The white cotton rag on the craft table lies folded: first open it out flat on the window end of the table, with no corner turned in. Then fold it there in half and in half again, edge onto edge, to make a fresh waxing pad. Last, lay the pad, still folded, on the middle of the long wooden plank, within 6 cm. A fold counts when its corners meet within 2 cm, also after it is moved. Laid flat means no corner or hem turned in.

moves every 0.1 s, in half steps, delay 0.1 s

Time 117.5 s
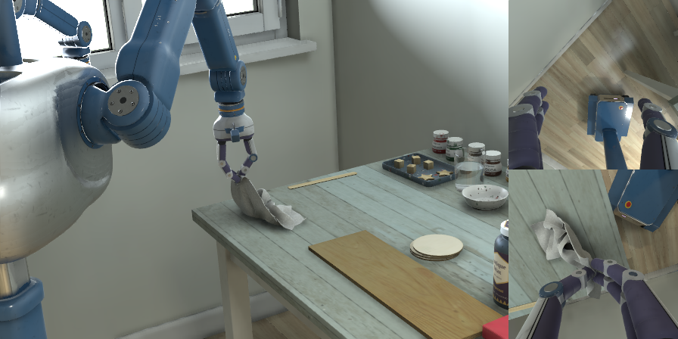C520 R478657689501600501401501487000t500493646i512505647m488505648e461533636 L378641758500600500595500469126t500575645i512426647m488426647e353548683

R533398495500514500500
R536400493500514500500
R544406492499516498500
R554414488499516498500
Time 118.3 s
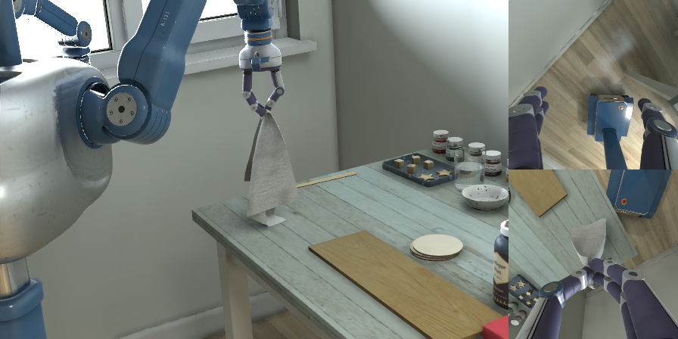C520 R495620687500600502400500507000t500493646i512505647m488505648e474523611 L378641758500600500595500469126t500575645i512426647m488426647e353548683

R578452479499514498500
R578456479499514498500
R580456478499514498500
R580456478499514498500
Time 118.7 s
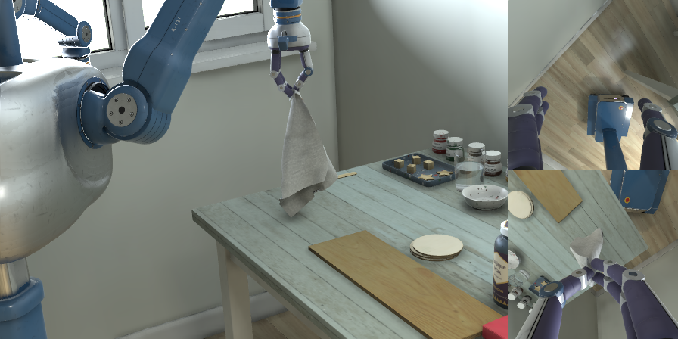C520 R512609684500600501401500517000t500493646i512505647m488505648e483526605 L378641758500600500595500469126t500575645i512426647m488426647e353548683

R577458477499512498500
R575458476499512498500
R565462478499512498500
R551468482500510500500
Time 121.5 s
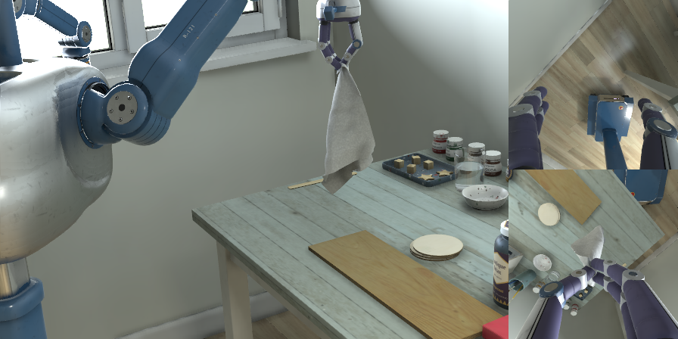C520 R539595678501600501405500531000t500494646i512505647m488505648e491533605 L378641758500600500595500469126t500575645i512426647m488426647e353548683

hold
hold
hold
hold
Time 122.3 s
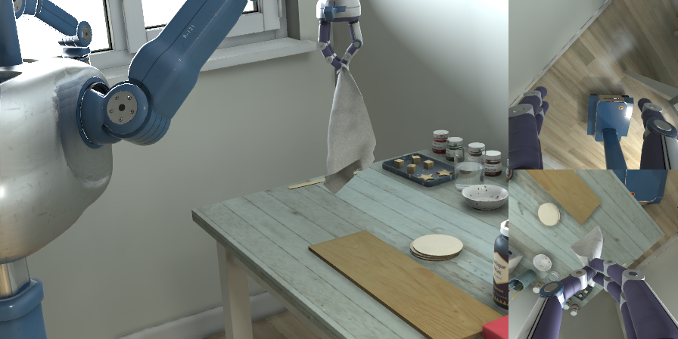C520 R539595678501600501405500531000t500494646i512505647m488505648e491533605 L378641758500600500595500469126t500575645i512426647m488426647e353548683

hold
hold
hold
hold
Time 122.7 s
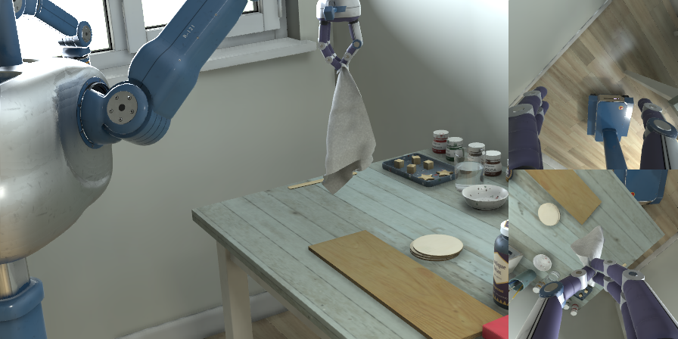C520 R539595678501600501405500531000t500494646i512505647m488505648e491533605 L378641758500600500595500469126t500575645i512426647m488426647e353548683

hold
hold
hold
hold
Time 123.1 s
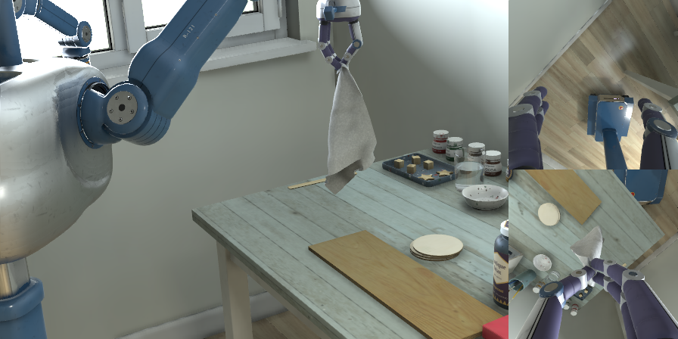C520 R539595678501600501405500531000t500494646i512505647m488505648e491533605 L378641758500600500595500469126t500575645i512426647m488426647e353548683

hold
hold
hold
hold
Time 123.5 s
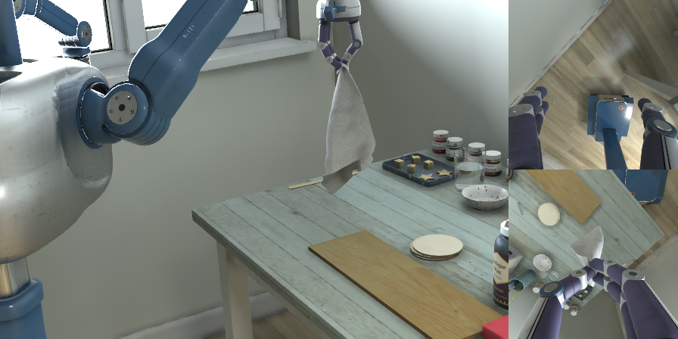C520 R539595678501600501405500531000t500494646i512505647m488505648e491533605 L378641758500600500595500469126t500575645i512426647m488426647e353548683

hold
R519502489499508498500
R544506485501514497500
R563512484502520499500
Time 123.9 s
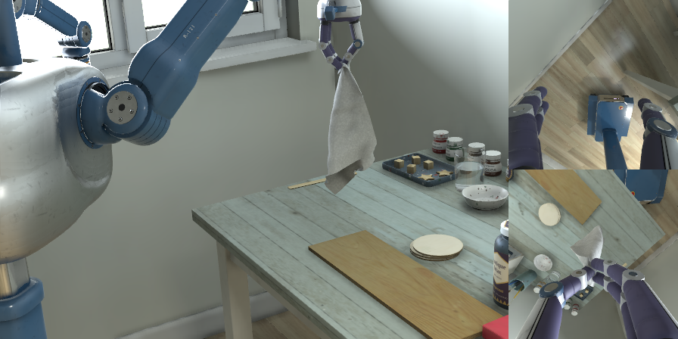C520 R539595678501600501405501532000t500494646i512505647m488505648e492534606 L378641758500600500595500469126t500575645i512426647m488426647e353548683

R576516480504524498500
R581518480503526497500
R570522480502526495500
R527538493501522497500
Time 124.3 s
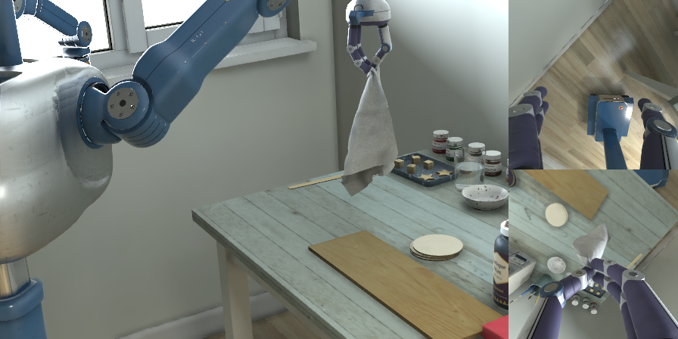C520 R557598676502600502412501548000t500494646i512505647m488505648e498543612 L378641758500600500595500469126t500575645i512426647m488426647e353548683

R483556505502520499500
R453560512498514501500
R439556511496506502500
R436556513497502503500
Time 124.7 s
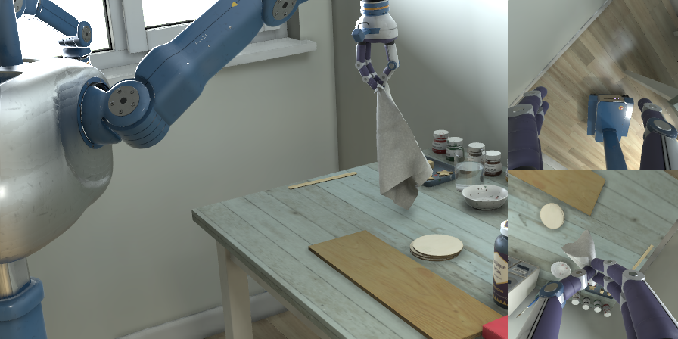C520 R559607678503600502419501559000t500494646i512505647m488505648e499546614 L378641758500600500595500469126t500575645i512426647m488426647e353548683

R438558512
R439560511
R441558510
R439558511
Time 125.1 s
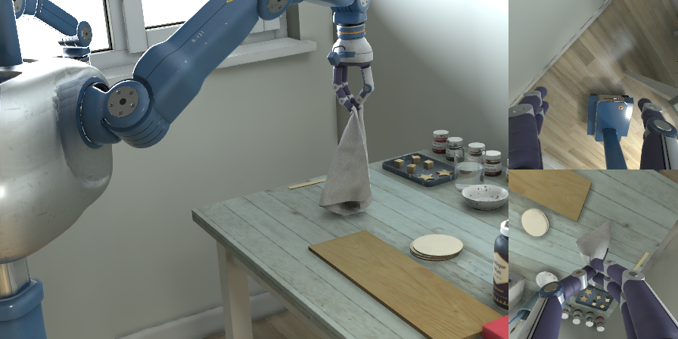C520 R544622683501600500420501560000t500494646i512505647m488505648e497543614 L378641758500600500595500469126t500575645i512426647m488426647e353548683

R439558511
R438560512
R440558513
R442558512
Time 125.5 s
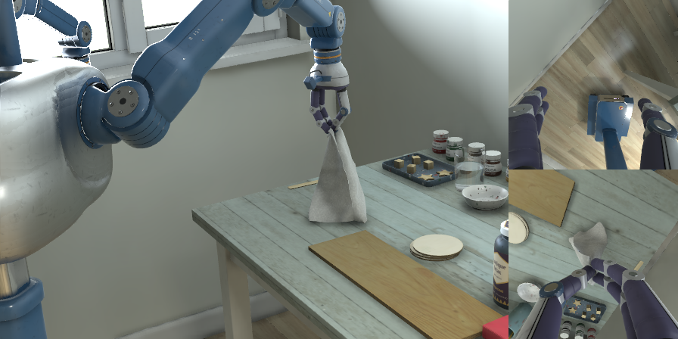C520 R531635688502600500420501560000t500494646i512505647m488505648e494542617 L378641758500600500595500469126t500575645i512426647m488426647e353548683

R440558513
R444554511
R448550510
R450550506
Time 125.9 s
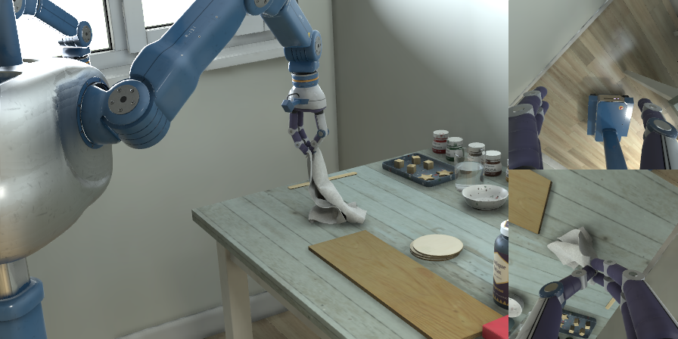C520 R520646691501600500420501560000t500494646i512505647m488505648e489543625 L378641758500600500595500469126t500575645i512426647m488426647e353548683

R450550506
R451548508
R449550507
R449550509
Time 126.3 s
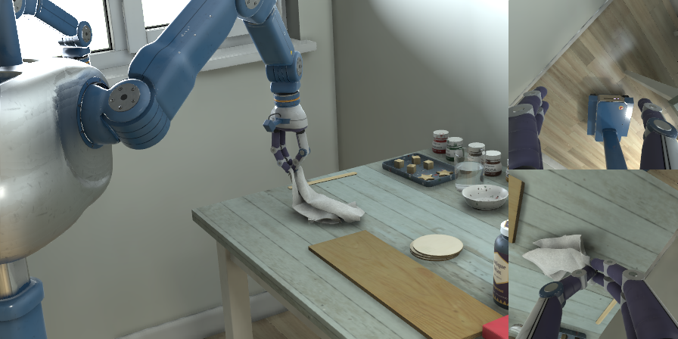C520 R509658694501600500420501560000t500494646i512505647m488505648e483546633 L378641758500600500595500469126t500575645i512426647m488426647e353548683

R449550509
R449548509
R449546509
R455540507503498501500
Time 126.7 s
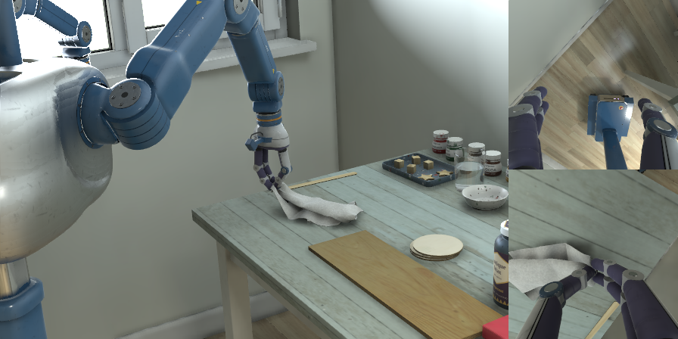C520 R497670697501600500420501560000t500494646i512505647m488505648e476550642 L378641758500600500595500469126t500575645i512426647m488426647e353548683

R459532505
R463528505
R465524504500500500500
R465524504
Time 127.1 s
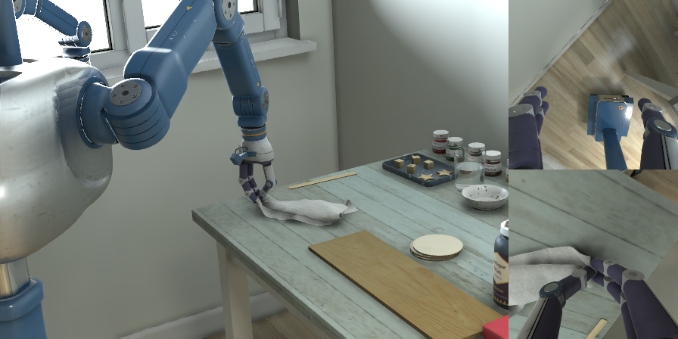C520 R488678700501600501419500559000t500494646i512505647m488505648e469554648 L378641758500600500595500469126t500575645i512426647m488426647e353548683

R467520505
R478512501
hold
hold
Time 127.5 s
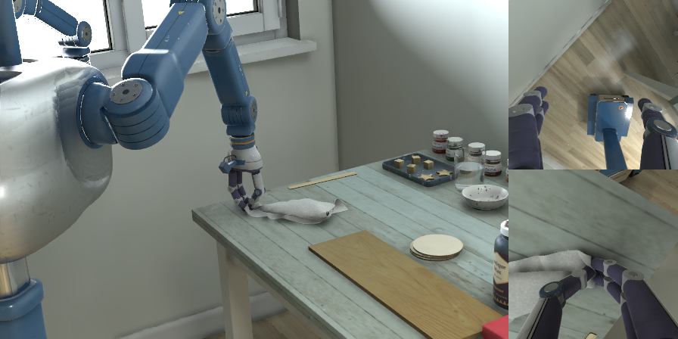C520 R481683701501600500419501559000t500494646i512505647m488505648e464557652 L378641758500600500595500469126t500575645i512426647m488426647e353548683

hold
hold
hold
R499496498t500515492i500490495m500488494
R499492498t500499497i500504498m500503497
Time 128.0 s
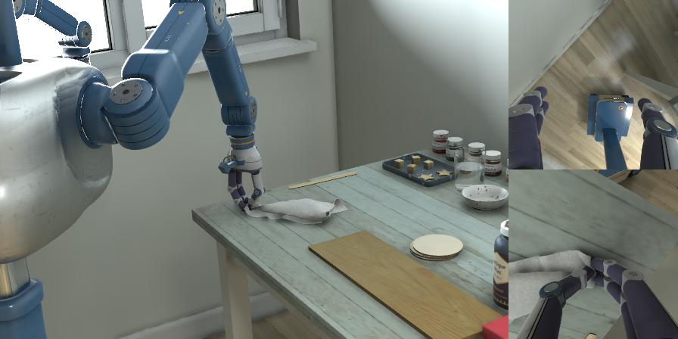C520 R481683701501600501419500559000t500494646i512505647m488505648e464557652 L378641758500600500595500469126t500575645i512426647m488426647e353548683

R497474499t500481499i500520500m500519499
R497454497t500474500i500524500m500523499
R505436496500498500500t500476501i500523501m500523501
R519426494500494500500t500488500i500512500m500513500
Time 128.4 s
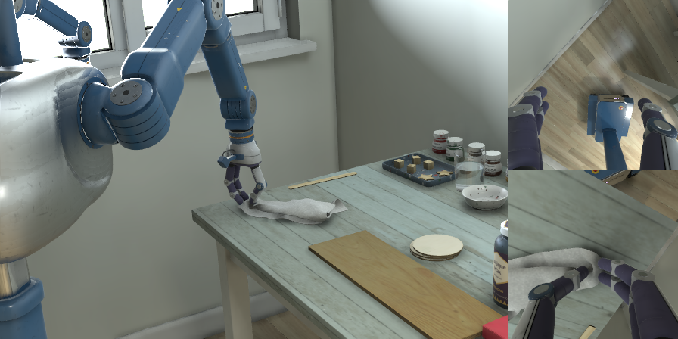C520 R481678702501600501419500559023t500479645i512519646m488519646e464553650 L378641758500600500595500469126t500575645i512426647m488426647e353548683

R546440491500480500500m500505500
R567464484500470500500
R579474481499464498500
R581474480499462498500t500501500
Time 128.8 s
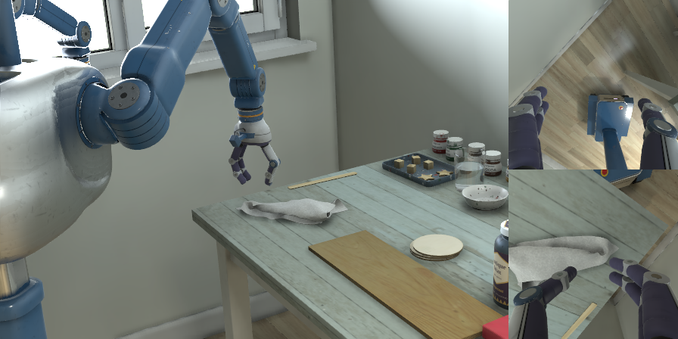C520 R490666700501600501412500548046t500467645i512531647m488531646e470547643 L378641758500600500595500469126t500575645i512426647m488426647e353548683

R579474481499462498500
R577474482499464498500
R576474480498464496500
R574474481498464496500
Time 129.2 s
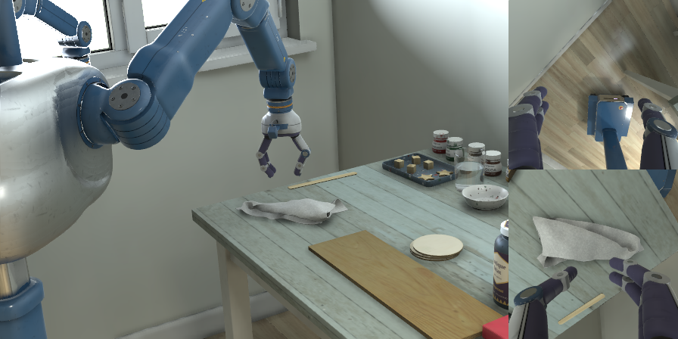C520 R504662698500600501403500524046t500468645i512531646m488531646e482547636 L378641758500600500595500469126t500575645i512426647m488426647e353548683

R562480482497472499500
R547484484497478499500
R526490489499488498500
hold
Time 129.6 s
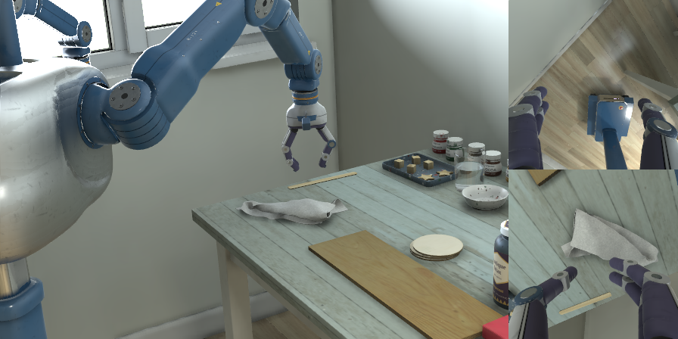C520 R520657695500600501400500499046t500468645i512531646m488531646e489549631 L378641758500600500595500469126t500575645i512426647m488426647e353548683

hold
hold
R504504489499494498500t500502500i500498500m500498500
R508512483498484501500t500506499i500495499m500495499
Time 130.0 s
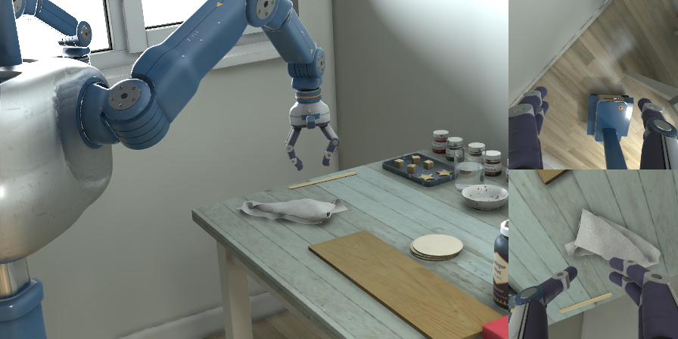C520 R521657695501600501400501497046t500468645i512531646m488531646e490550631 L378641758500600500595500469126t500575645i512426647m488426647e353548683

R511522480497474503500t500503500i500498500m500498500
R513526479495468504500t500499500i500501500m500501500
R513532479495466504500t500497501
R511534480496464506500
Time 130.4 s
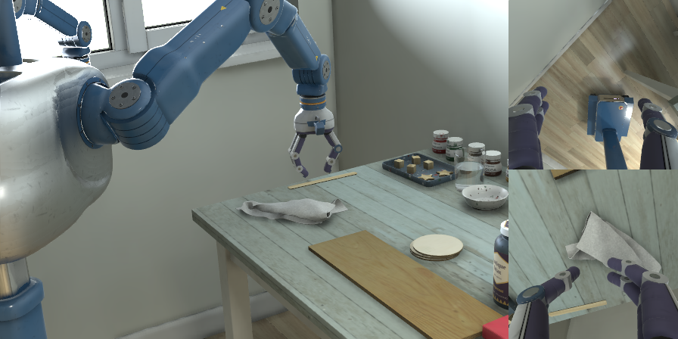C520 R523660693499600499402499482039t500472645i512528646m488528646e492553631 L378641758500600500595500469126t500575645i512426647m488426647e353548683

R508536483496464506500
R507536486496464506500
R503538488498464505500
R502538490499466507500
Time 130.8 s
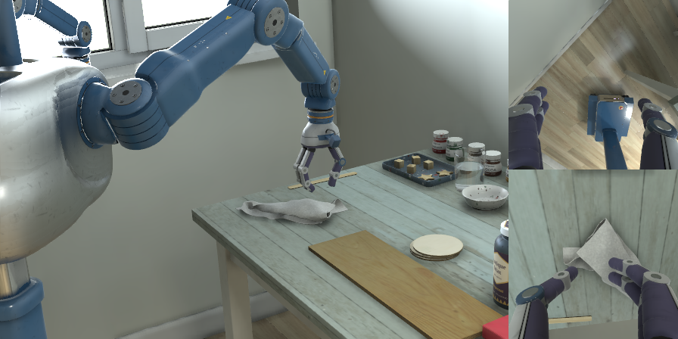C520 R525668690495600495410493456044t500469646i512530646m488530646e494560634 L378641758500600500595500469126t500575645i512426647m488426647e353548683

R504536489498474505500
R504534489499482503500
R502530490
R500524491500498500500
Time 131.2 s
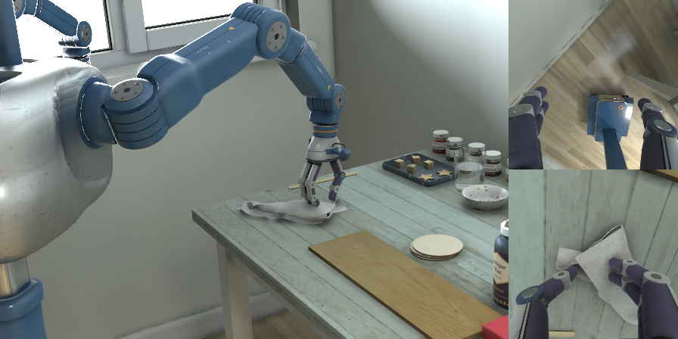C520 R526677689491599492423488437044t500469646i512530646m488530646e494568637 L378641758500600500595500469126t500575645i512426647m488426647e353548683

R500514491
R499502494
hold
hold
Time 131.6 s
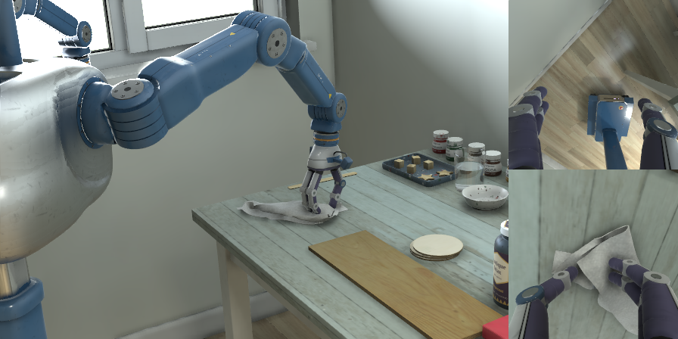C520 R526682689491599492425488435044t500469646i512530646m488530646e494571639 L378641758500600500595500469126t500575645i512426647m488426647e353548683

hold
hold
R498496490501500497500t500505499i500496500m500496500
R494494487505500496500
R494494487505500496500t500505500i500496500m500496500
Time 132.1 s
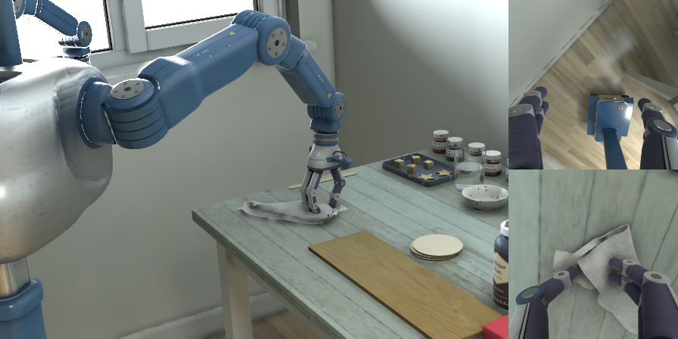C520 R526682689491599492425488435044t500469646i512530646m488530646e494570638 L378641758500600500595500469126t500575645i512426647m488426647e353548683

R494494487502500495500t500504500i500496500m500496500
R494496487t500504500i500496500m500496500
R495496489501502497500t500504500i500496500m500496500
R494496487501502497500t500504500i500496500m500496500
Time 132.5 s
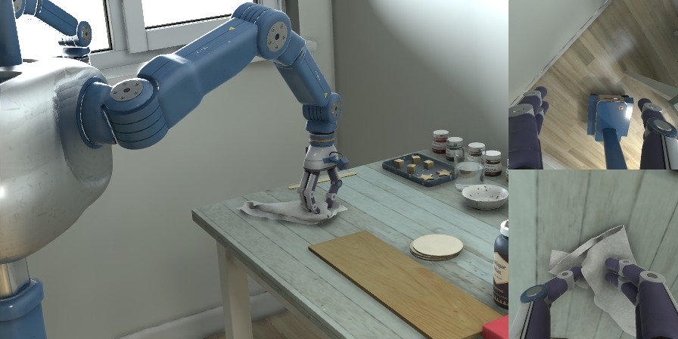C520 R524682688494600494425492435031t500476645i512524646m488524646e495567637 L378641758500600500595500469126t500575645i512426647m488426647e353548683

R493496488503500497500t500504500i500496500m500496500
R494494487501500497500t500504500i500496500m500496500
R494496487t500504500i500496500m500496500
R494496487501502497500t500504500i500496500m500496500
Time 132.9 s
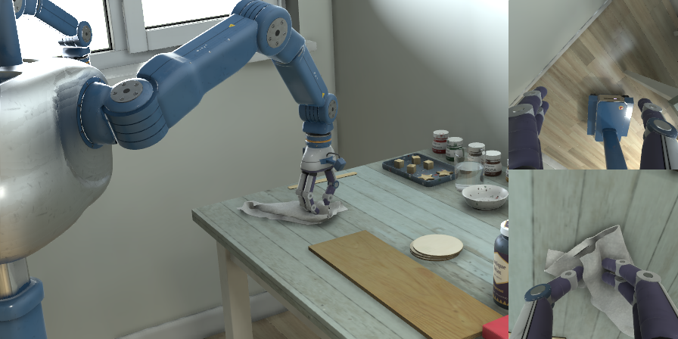C520 R523681687495600496425494435023t500480645i512520646m488520646e495565635 L378641758500600500595500469126t500575645i512426647m488426647e353548683

R494496487503500497500t500504500i500496500m500496500
Rt500504500i500496500m500496500
R498496490t500504500i500496500m500496500
Rt500504500i500496500m500496500
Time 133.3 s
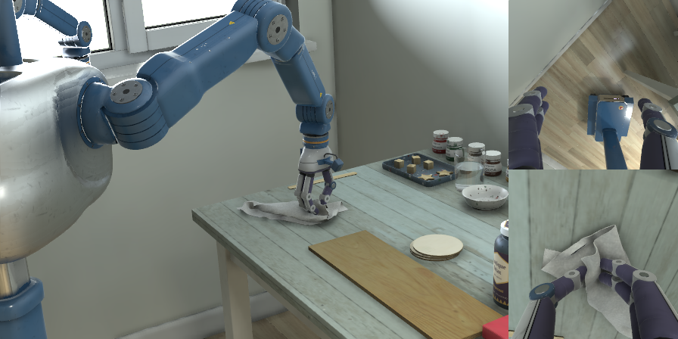C520 R522681686497600497425496434012t500485645i512515646m488515646e495563634 L378641758500600500595500469126t500575645i512426647m488426647e353548683

R499498492t500504500i500496500m500496500
Rt500504500i500496500m500496500
R501494493t500504500i500496500m500496500
R505480496501502497500t500504500i500496500m500496500
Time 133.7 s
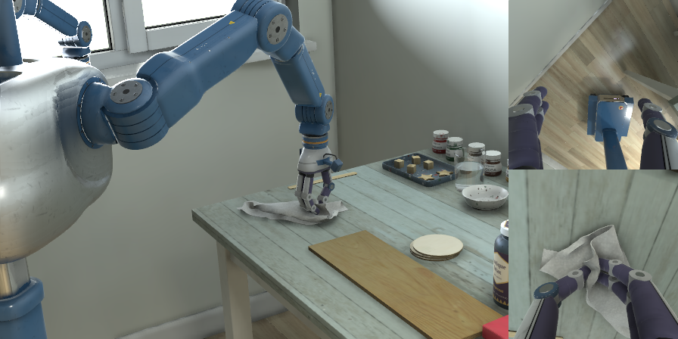C520 R522681686497600497425496435003t500490645i512511646m488510646e495563634 L378641758500600500595500469126t500575645i512426647m488426647e353548683

R507464497502502495500t500504500i500496500m500496500
R508456499504500494500t500504500i500495500m500496500
R508458499504500494500t500505500i500495500m500495500
R505472496t500506500i500494500m500495500
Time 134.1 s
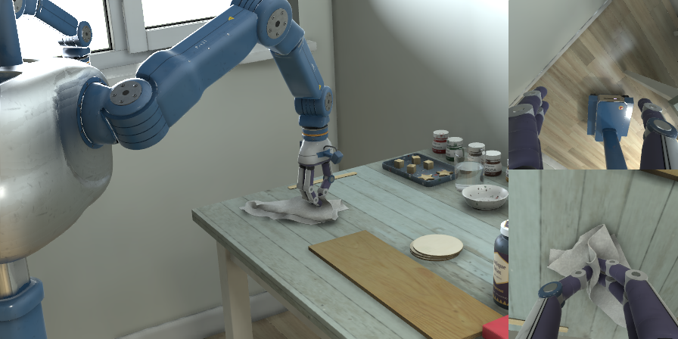C520 R523676686499600499424499435000t500493646i512507647m488507647e495559631 L378641758500600500595500469126t500575645i512426647m488426647e353548683

Rt500502499i500493499m500494499
Rt500506497i500494498m500495498
Rt500512495i500491496m500491496
Rt500516493i500488494m500489495
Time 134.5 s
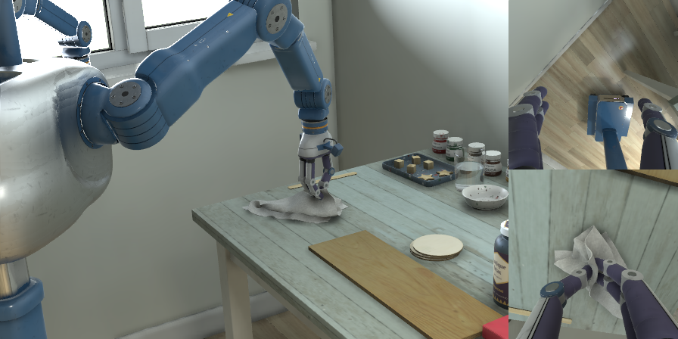C520 R523672687500600500424501435000t500493647i512506648m488505648e495557630 L378641758500600500595500469126t500575645i512426647m488426647e353548683

R500496496
R505490507
R511486519
R515484529
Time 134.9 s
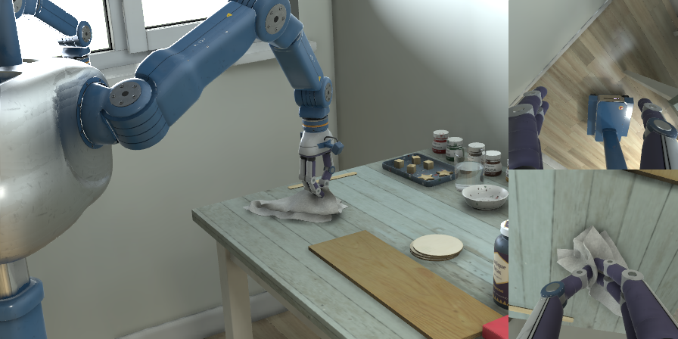C520 R524672689500600500424501435000t500493647i512506648m488505648e495557631 L378641758500600500595500469126t500575645i512426647m488426647e353548683

R517480534
R515480530
R510484524
R506490513
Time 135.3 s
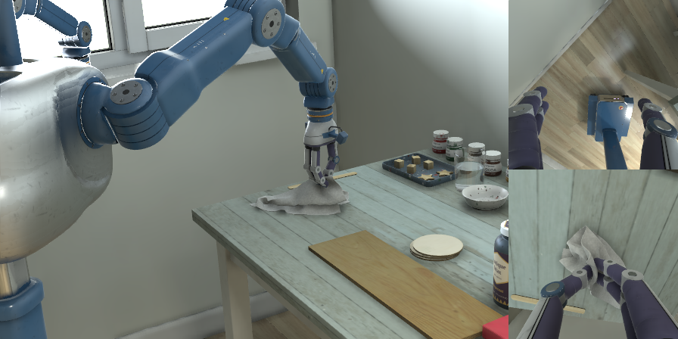C520 R528668697500600500424500435000t500493647i512506648m488505648e492560636 L378641758500600500595500469126t500575645i512426647m488426647e353548683

hold
R500496491
hold
hold
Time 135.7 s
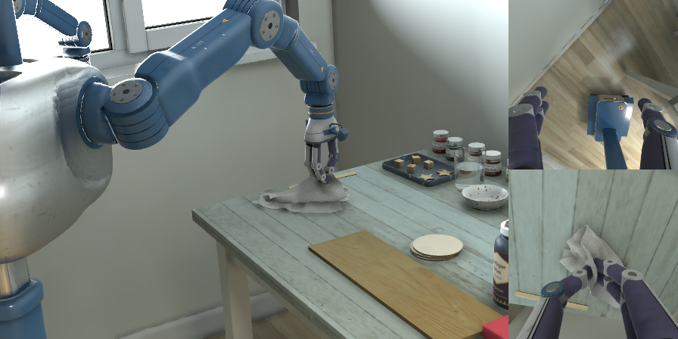C520 R528668699500600500424500434000t500493647i512506648m488505648e491562638 L378641758500600500595500469126t500575645i512426647m488426647e353548683

hold
R502516495
R505536496
R506544498
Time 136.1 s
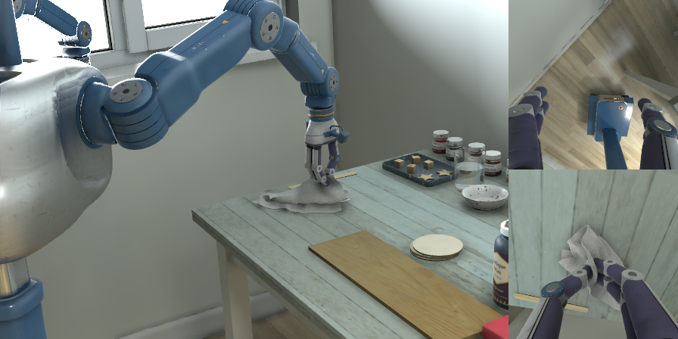C520 R528669699500600500424500435000t500493647i512506648m488505648e491563638 L378641758500600500595500469126t500575645i512426647m488426647e353548683

R506542498
R508538499
R509530500
R506516498
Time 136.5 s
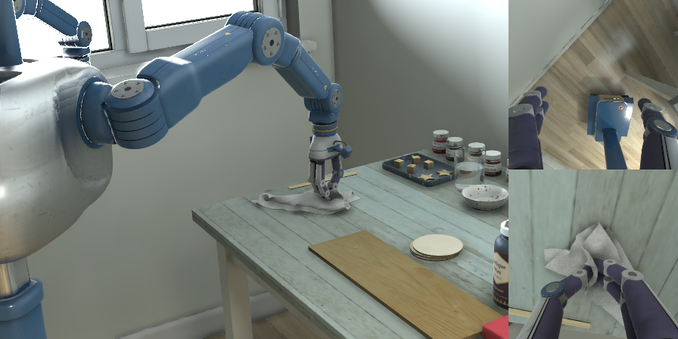C520 R530679700500600500424500435000t500493647i512506648m488505648e491571641 L378641758500600500595500469126t500575645i512426647m488426647e353548683

hold
hold
hold
hold
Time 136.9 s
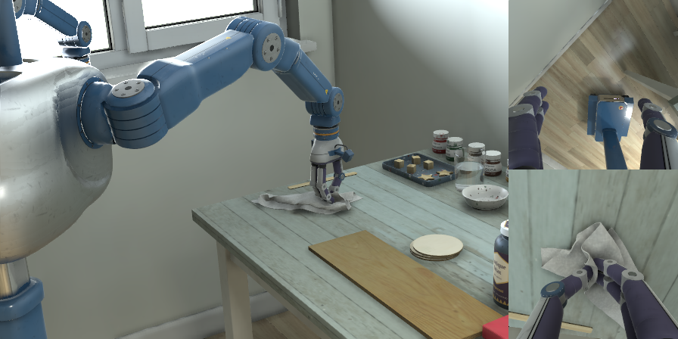C520 R531681701500600500424500435000t500493647i512506648m488505648e491574642 L378641758500600500595500469126t500575645i512426647m488426647e353548683

R508496499
R518492505t500508495i500494496m500495497
R518488507t500495498i500506498m500506499
R515480504498502501500t500486499i500513499m500514499
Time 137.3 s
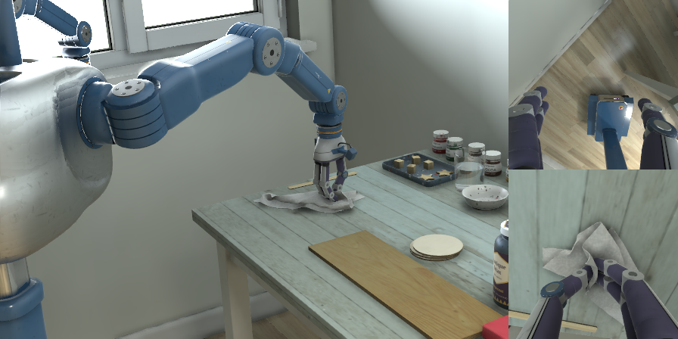C520 R533681703500600500424500435000t500493647i512506648m488505647e491577643 L378641758500600500595500469126t500575645i512426647m488426647e353548683

R512450502t500485499i500514499m500515499
R505426496t500489500i500510500m500511500
R497428488t500496500m500505500
R492448482
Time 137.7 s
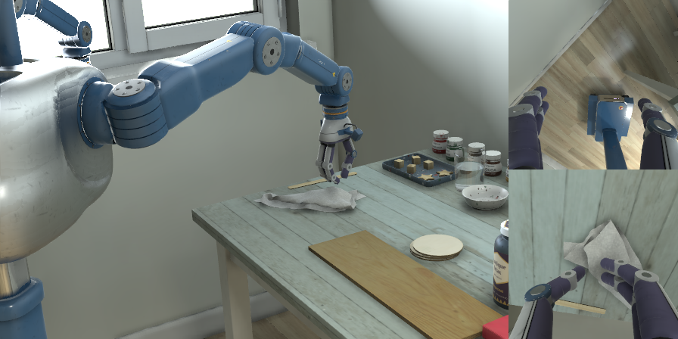C520 R537669707501600501424501435023t500479645i512519646m488519646e491576643 L378641758500600500595500469126t500575645i512426647m488426647e353548683

R491474480
hold
hold
hold
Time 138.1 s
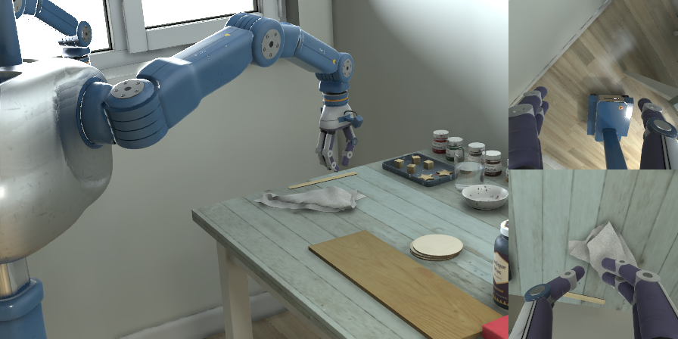C520 R537663707501600500424501435024t500479646i512520646m488520646e491572642 L378641758500600500595500469126t500575645i512426647m488426647e353548683

hold
hold
R490506482502506504500t500494500i500506500m500506500
R491510484505514507500
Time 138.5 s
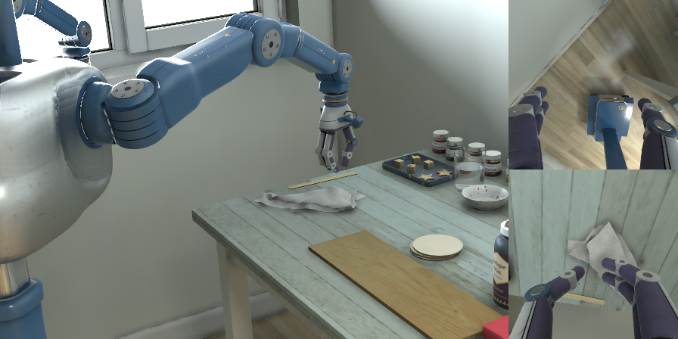C520 R537663707500600500424500435024t500479646i512520646m488520646e491572642 L378641758500600500595500469126t500575645i512426647m488426647e353548683

R494514485508522509500
R494516485512526512500
R495516485513530514500
R496514486513530514500
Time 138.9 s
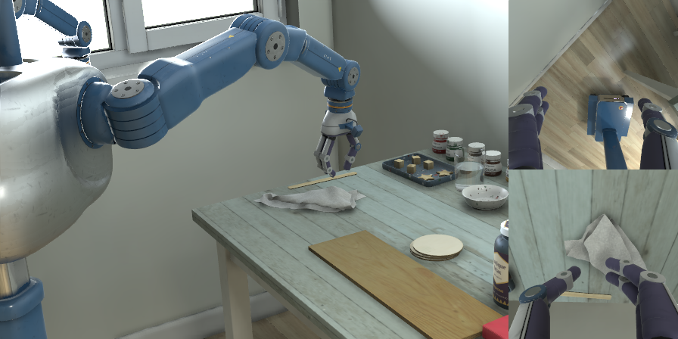C520 R537666707493599509414499448036t500473646i512526646m488526646e493573640 L378641758500600500595500469126t500575645i512426647m488426647e353548683

R498514490513530514500
R500512489513528514500
R498514490513528514500
R498514490513530516500
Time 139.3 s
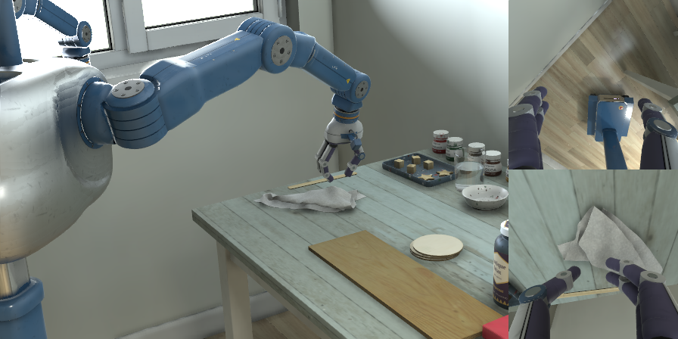C520 R537670707485597520406493467036t500473646i512526646m488526646e497574637 L378641758500600500595500469126t500575645i512426647m488426647e353548683

R499512492512528517500
R500514489512526517500
R498518490509518511500
R497524493507514506500
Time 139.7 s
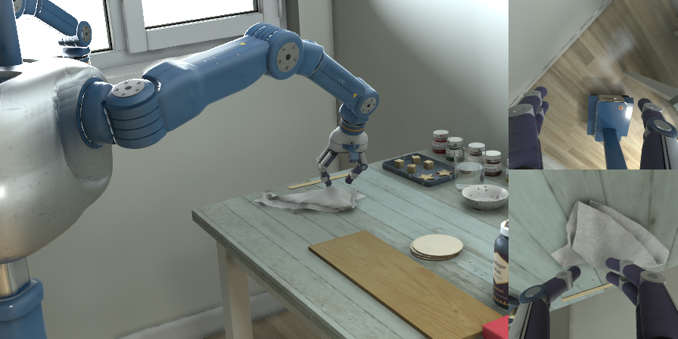C520 R537673707479593530403484483036t500473646i512526646m488526646e500577634 L378641758500600500595500469126t500575645i512426647m488426647e353548683

R497524493505508502500
R496522491
R499508492
hold
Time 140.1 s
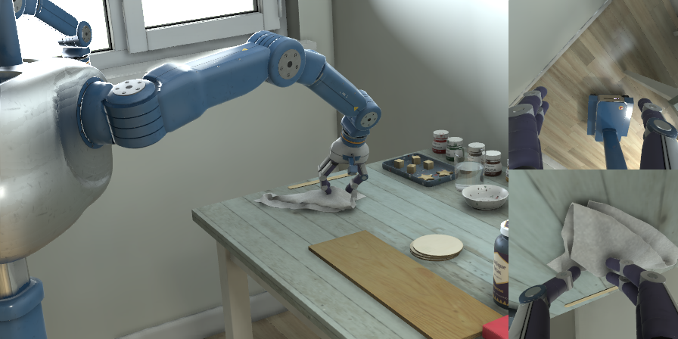C520 R537680708478591535402481488036t500473646i512526646m488526646e501581634 L378641758500600500595500469126t500575645i512426647m488426647e353548683

hold
hold
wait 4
R493494490501500502500t500505500i500495500m500495500
R492494491500500504500
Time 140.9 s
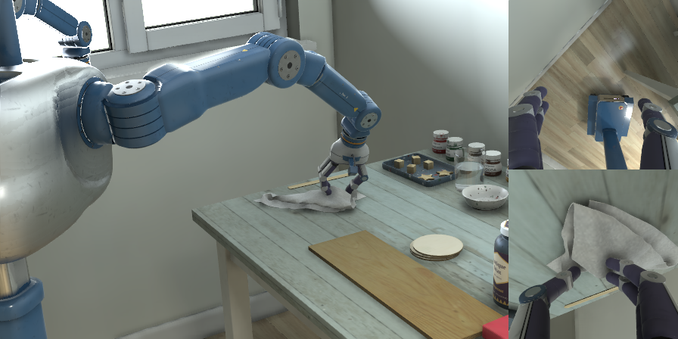C520 R537680708478591535402481488036t500473646i512526646m488526646e501581635 L378641758500600500595500469126t500575645i512426647m488426647e353548683

R491496489499502507500t500505500
R489496490500502509500t500505500i500495500m500495500
R491496489498502510500t500505500i500495500m500495500
R488496488498500510500t500505500
